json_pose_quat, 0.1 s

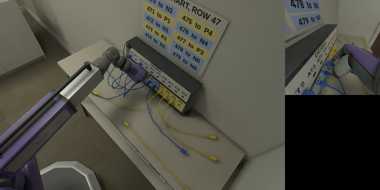R 792 186 161, 63 13 -77, 21 -98 0, 0, tips 16 36 121, 16 61 122, 7 32 70, -8 28 64, -17 31 56. Base. Camera 419 -312 873, 33 46 -82, 85 -52 5
{"arm": {"position": [0.792, 0.186, 0.161], "rotation": [0.034, -0.935, -0.098, -0.338], "gripper": 0.000, "thumb": [0.016, 0.036, 0.121], "index": [0.016, 0.061, 0.122], "middle": [0.007, 0.032, 0.070], "ring": [-0.008, 0.028, 0.064], "little": [-0.017, 0.031, 0.056]}, "base": [0.000, 0.000, 0.000]}

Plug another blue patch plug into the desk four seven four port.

{"arm": {"position": [0.794, 0.187, 0.162], "rotation": [0.039, -0.936, -0.101, -0.334], "thumb": [0.018, 0.045, 0.118], "index": [0.017, 0.052, 0.120]}}
